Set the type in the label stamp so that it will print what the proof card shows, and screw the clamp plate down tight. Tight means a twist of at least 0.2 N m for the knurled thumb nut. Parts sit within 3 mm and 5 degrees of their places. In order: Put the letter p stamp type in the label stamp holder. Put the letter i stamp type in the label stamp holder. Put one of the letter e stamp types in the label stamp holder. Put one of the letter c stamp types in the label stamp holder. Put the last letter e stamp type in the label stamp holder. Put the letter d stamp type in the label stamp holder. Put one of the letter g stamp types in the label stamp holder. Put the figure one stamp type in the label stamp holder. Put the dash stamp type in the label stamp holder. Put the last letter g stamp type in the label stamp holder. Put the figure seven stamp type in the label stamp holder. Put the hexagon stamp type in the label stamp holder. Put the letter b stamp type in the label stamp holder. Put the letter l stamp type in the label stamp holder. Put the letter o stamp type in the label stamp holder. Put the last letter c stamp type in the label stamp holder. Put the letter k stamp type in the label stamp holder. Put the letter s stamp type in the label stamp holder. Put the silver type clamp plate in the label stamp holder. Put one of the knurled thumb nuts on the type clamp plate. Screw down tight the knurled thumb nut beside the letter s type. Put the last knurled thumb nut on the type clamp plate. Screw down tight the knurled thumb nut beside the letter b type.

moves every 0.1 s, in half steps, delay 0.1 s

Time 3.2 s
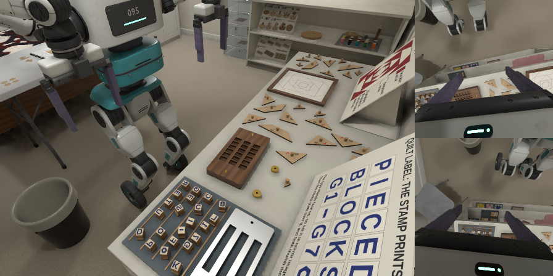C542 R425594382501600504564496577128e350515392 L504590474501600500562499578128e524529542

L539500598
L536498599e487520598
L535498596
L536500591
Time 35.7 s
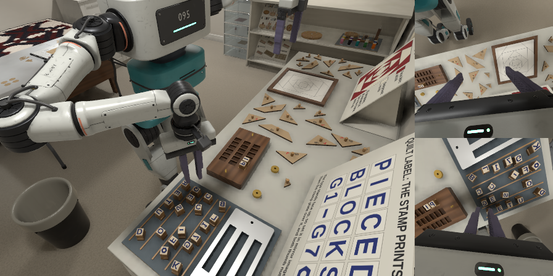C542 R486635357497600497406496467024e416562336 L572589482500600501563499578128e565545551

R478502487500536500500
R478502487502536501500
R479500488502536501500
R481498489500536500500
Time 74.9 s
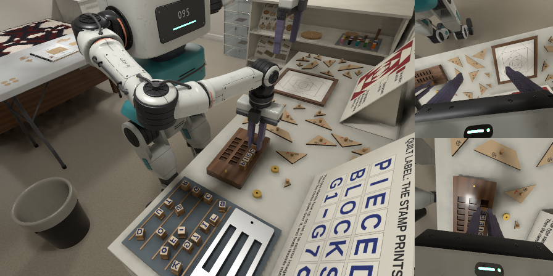C542 R539640394505600498583495445018e475566353 L572589482500600501563499578128e564544551

hold
hold
hold
hold
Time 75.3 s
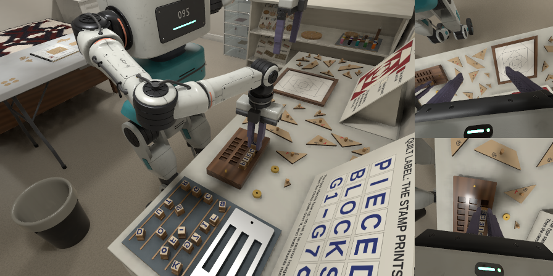C542 R538640394505600498583495445018e474566353 L572589482500600501563499578128e564544551

hold
hold
hold
R494510498
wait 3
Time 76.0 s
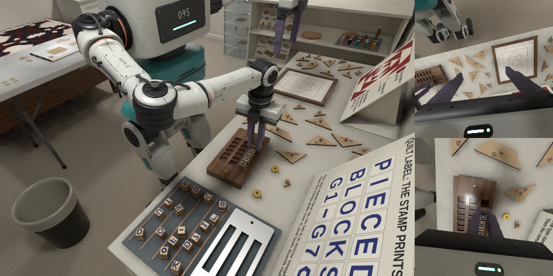C542 R538640394505600498583495445018e474566353 L572589482500600501563499578128e564544551

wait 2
R496518499
R496524499
R496526499
R495528497
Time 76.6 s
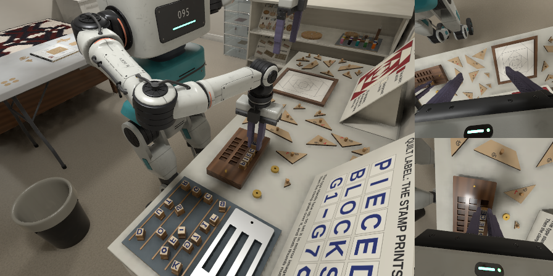C542 R539640394506600498583494445018e474566353 L572589482501600501563499578128e564544551

R493532495
R492536497
R494538498
R498514499502500501500
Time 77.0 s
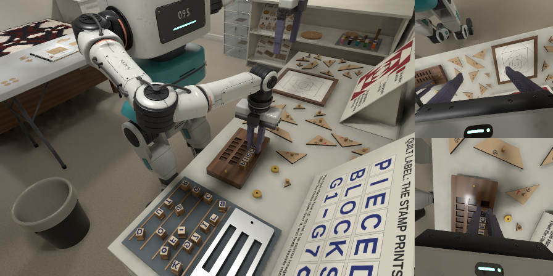C542 R538645394505600499583495445019e474568353 L572590482500600502563499578128e564544551

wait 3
R498504499500500500514
R498502499500500500506
R498500499
hold
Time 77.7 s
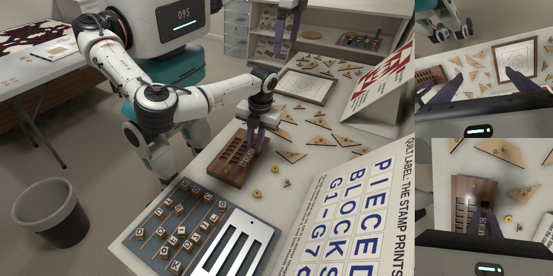C542 R538645394505600499583496445018e474568354 L572589482500600501563499578128e565544551

hold
hold
hold
hold
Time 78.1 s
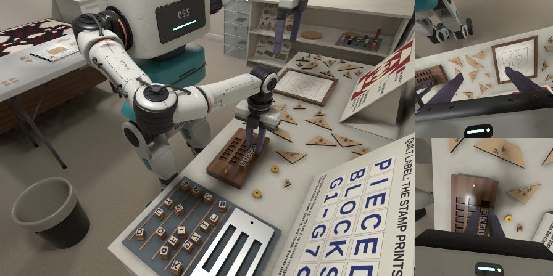C542 R538645394505600499583496445024e474568353 L572589482500600501563499578128e565544551

R500492500
R500480500
R500468500
R497462500
R495468497500502500500
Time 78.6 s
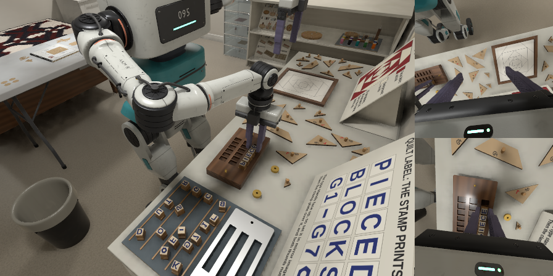C542 R538640394505600499583496445024e474566353 L572589482500600501563499578128e565544551

R491478491500506500500
R483488486499510502500
R476496478499512502500
R469500471500516500500
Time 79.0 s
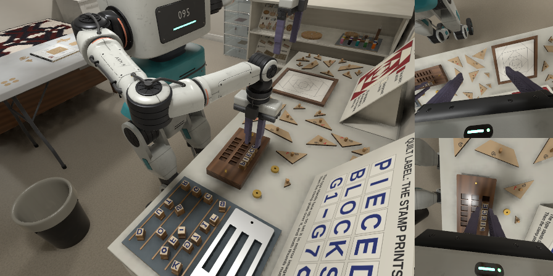C542 R536635392505600499581496441024e472564351 L572589482500600501563499578128e565544551

R462500466500518500500
R456500462502518501500
R450502456502520501500
R444502451500520500500
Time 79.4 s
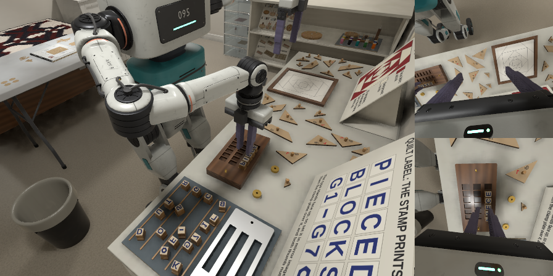C542 R527635384504600498572496431024e463564345 L572589482500600501563499578128e564544551

R440502446500520500500
R437502444499520502500
R434502441499520502500
R429500441502520501500
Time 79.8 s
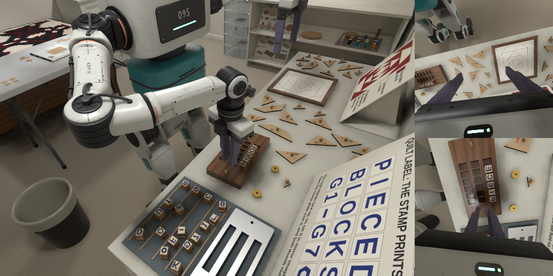C542 R514635372505600498561495421024e446563338 L572589482500600501563499578128e564544551

R428498440502520501500
R429498438499518502500
R430500436499518502500
R431500437499520502500
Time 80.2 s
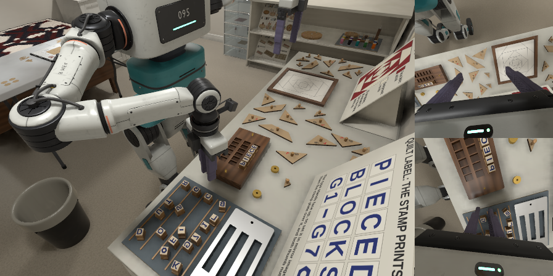C542 R498635359504600497548496412024e426562335 L572589482500600501563499578128e564544551

R430500439499520502500
R432500440502520501500
R435502440502520501500
R438500442499520502500
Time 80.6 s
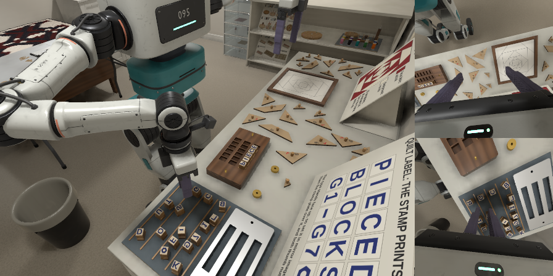C542 R482635345504600497534496406024e407559337 L572589482500600501563499578128e564544551

R440498446499520502500
R443498448500518500500
R448500452500520500500
R452502457499520502500
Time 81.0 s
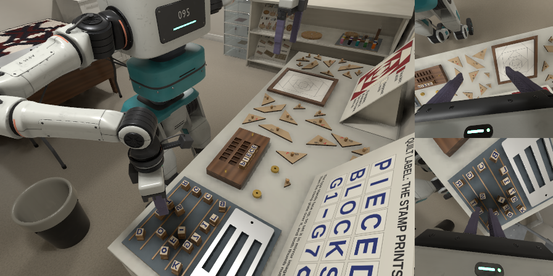C542 R468635332503600497519496402024e394555342 L572589482500600501563499578128e564544551

R459502461499518502500
R466500469500516500500
R473500476500514500500
R483504483500510500500
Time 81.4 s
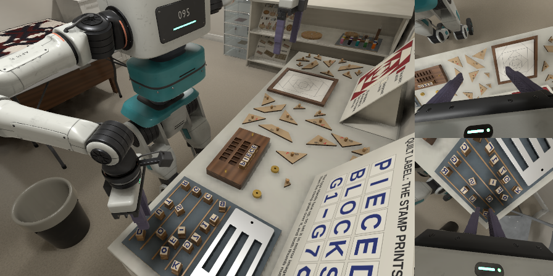C542 R459635324502600496505496400024e387553345 L572589482500600501563499578128e564544551

R489508488500508500500
R493518495
R499526502
R500530503
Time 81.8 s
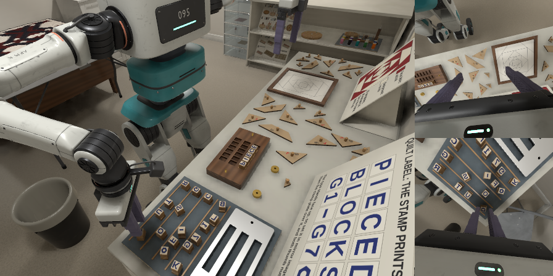C542 R456637321502600497499497400024e385553346 L572589482500600501563499578128e564544551

R499532502
R500530500
R502526501
R502518501
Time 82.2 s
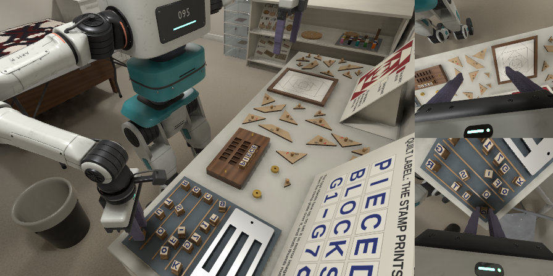C542 R456644321502600496499497400024e387555345 L572589482500600501563499578128e564544551

R500512500
hold
R500502500
hold
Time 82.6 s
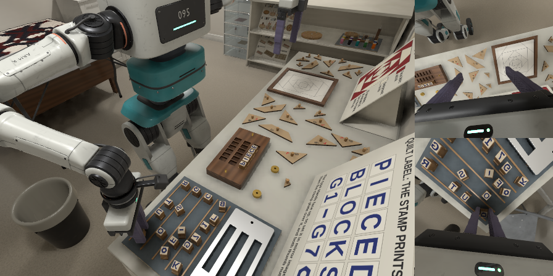C542 R456647322502600497499497400024e387555345 L572589482500600501563499578128e564544551

hold
R497500500
R497498500500500500488
hold
hold
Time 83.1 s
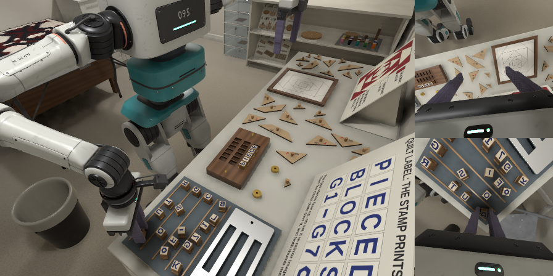C542 R455647322502600496499496400024e387555345 L572589482500600501563499578128e565544551

hold
hold
R500500500500500500494
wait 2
R498486499
R497470498
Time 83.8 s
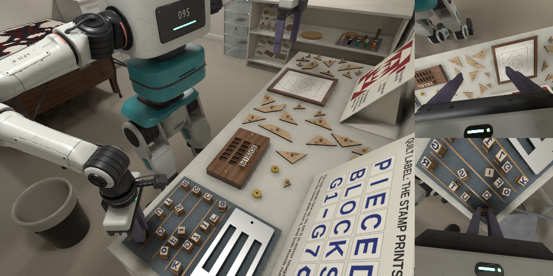C542 R455647322502600497499497400018e387555345 L572589482500600501563499578128e564544551

R498456499
R501448498
R505454503499498502500
R510466510500494500500
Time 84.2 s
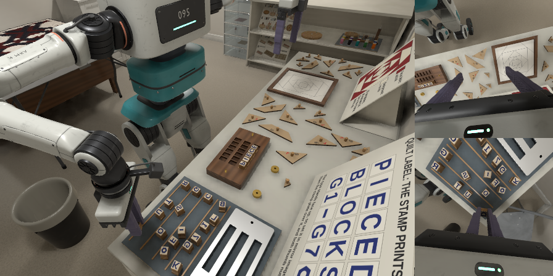C542 R455635322502600496500496400018e385553346 L572589482500600501563499578128e565544551

R517482517500490500500
R524496524500488500500
R533502530500484500500
R540502537500482500500
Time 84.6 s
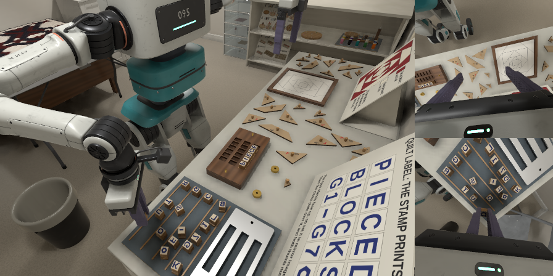C542 R460633326502600496507496400018e387553345 L572589482500600501563499578128e565544551

R547500545500480500500
R552498548500480500500
R558498553500480500500
R564500555502480501500e563502476
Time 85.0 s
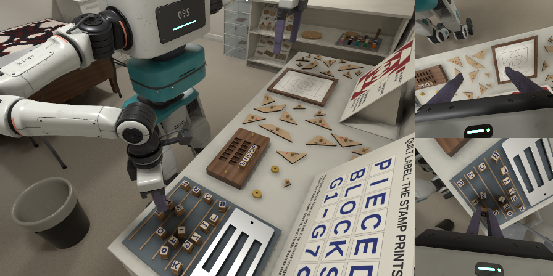C542 R473633338503600496525495403018e397557340 L572589482500600501563499578128e565544551

R568500557501480498500 Le501504498
R570498564501480498500e575508479
R571500569500480500500
R575496567500480500500
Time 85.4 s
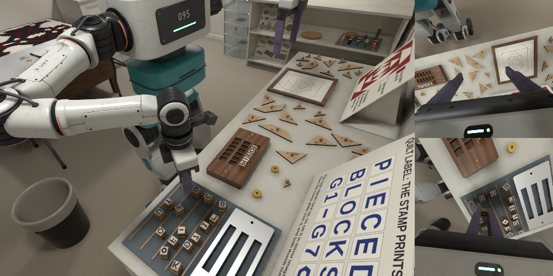C542 R487633350503600497538496407018e410558336 L572589482500600502563498578128e565545551

R576500570501480498500
R577502571501482498500
R578500569500482500500
R578498567500480500500
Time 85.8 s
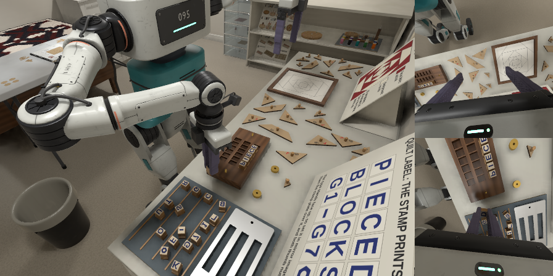C542 R504633365503600497551496414018e432561335 L572589482501600502563498578128e565545551

R573498563501480498500
R568498560501480498500
R565498560500480497500
R562500561500480497500
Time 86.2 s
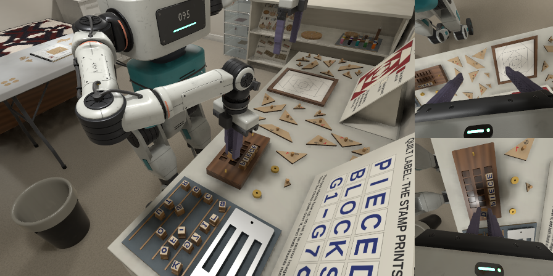C542 R520632380503600498564497423018e453563340 L572589482501600502563498578128e565545551

R560500557501480498500
R557500552501480498500
R550500544501480498500
R544500538501482498500
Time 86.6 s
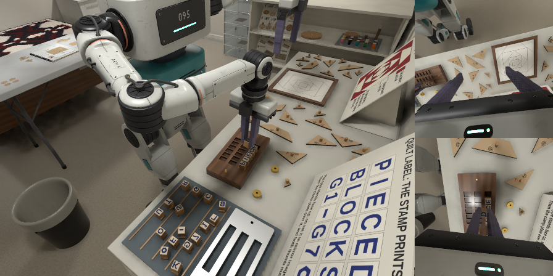C542 R533633392504600499575496434018e469564349 L572589482501600502563498578128e565545551

R535500530500484497500
R527500524498486499500
R519504515500490500500
R511508508500492500500
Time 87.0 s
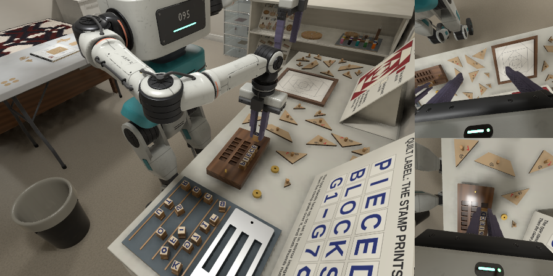C542 R541633399504600499583496444018e479563356 L572589482500600501563499578128e565545551

R507512505
R500516503
R499520502
R498522499
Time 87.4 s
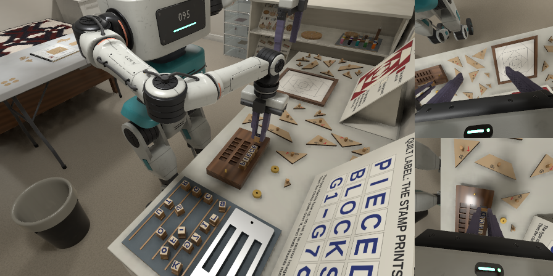C542 R542636399504600499584496446018e479565357 L572589482500600501563499578128e565545551

R500520497
R500518497
R500514500
R500510500
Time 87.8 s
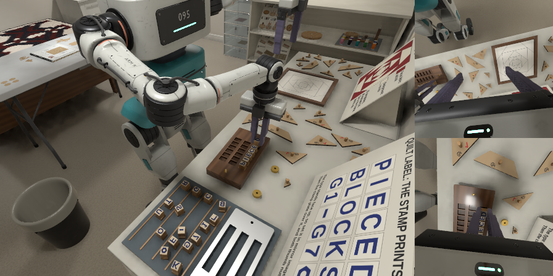C542 R542640399504600499584496446018e479567357 L572589482500600501563499578128e565545551

R500506500
hold
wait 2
R500502500
R500504500
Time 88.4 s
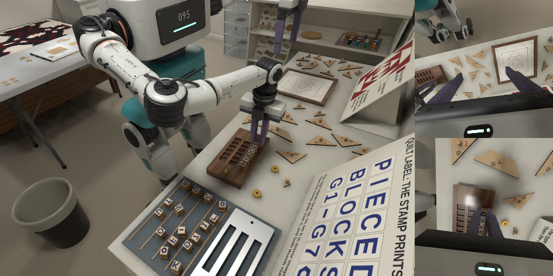C542 R542641399504600499584496446018e479567357 L572589482500600501563499578128e565545551

hold
R499502502
hold
R500500500
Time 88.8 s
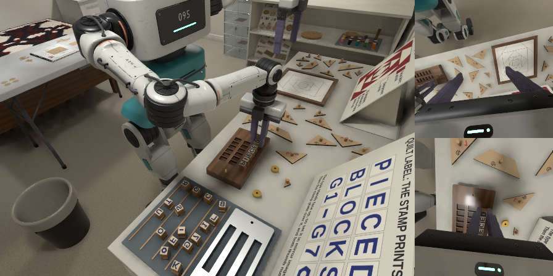C542 R542642399504600499584496445018e479568357 L572589482500600501563499578128e565545551

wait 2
R500500500
R497502500
R497506500
R500508500
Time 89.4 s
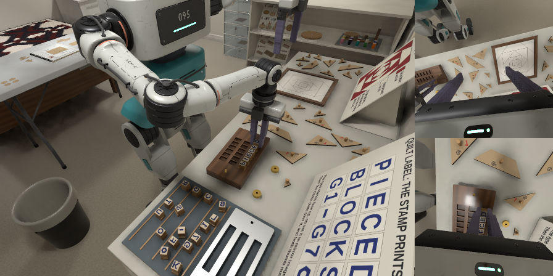C542 R541642399504600499584496445018e479568357 L572589482500600501563499578128e565545551

R499508502
R499506502
R499504502
hold
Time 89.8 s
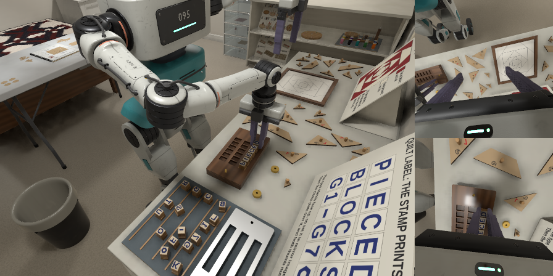C542 R542643399505600499584496445018e479569357 L572589482500600501563499578128e565545551

R500502500
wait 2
R499500502500500500515
R499500502500500500506
hold
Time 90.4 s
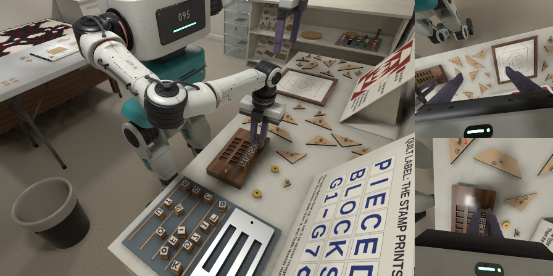C542 R542644399505600499584496446018e479569357 L572589482500600501563499578128e565545551

hold
hold
hold
R501500498
hold
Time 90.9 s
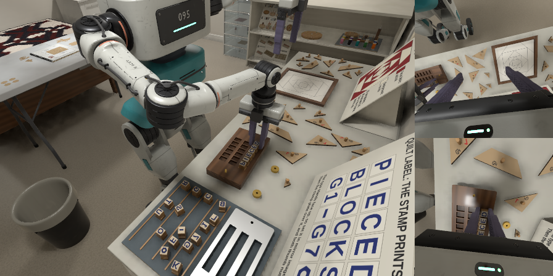C542 R541644400504600499584496446024e479569357 L572589482500600501563499578128e565545551

hold
hold
R500492500
R500482500
